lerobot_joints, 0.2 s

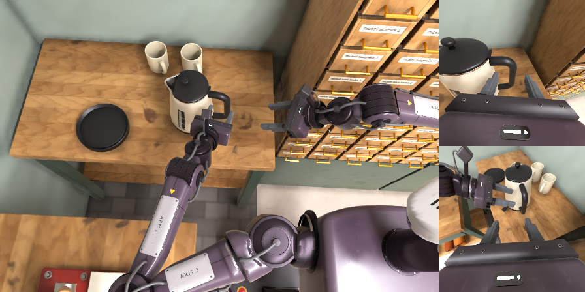R joints 92 14 -76 109 -57 -14 -70, 414 206 258, 25 72 -65, 95 -32 1, 56. L joints 102 120 -112 137 -22 -7 -98, 460 342 181, 85 -26 -45, -27 -96 4, 56. Torso joints 745. Camera 3 354 1048, 37 -1 -93, 4 -100 3
{"right_j1.pos": 91.5, "right_j2.pos": 13.8, "right_j3.pos": -75.8, "right_j4.pos": 108.8, "right_j5.pos": -57.4, "right_j6.pos": -13.8, "right_j7.pos": -70.4, "right_grip.pos": 51, "left_j1.pos": 101.6, "left_j2.pos": 119.5, "left_j3.pos": -111.8, "left_j4.pos": 137.1, "left_j5.pos": -22.1, "left_j6.pos": -6.9, "left_j7.pos": -98.1, "left_grip.pos": 51, "t1.pos": 745.3}

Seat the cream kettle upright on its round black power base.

{"right_j1.pos": 91.8, "right_j2.pos": 14.2, "right_j3.pos": -75.4, "right_j4.pos": 109.1, "right_j5.pos": -57.9, "right_j6.pos": -12.9, "right_j7.pos": -70.4, "right_grip.pos": 51, "left_j1.pos": 101.1, "left_j2.pos": 117.8, "left_j3.pos": -115.2, "left_j4.pos": 137.8, "left_j5.pos": -17.3, "left_j6.pos": -11.8, "left_j7.pos": -101.1, "left_grip.pos": 51, "t1.pos": 745.3}
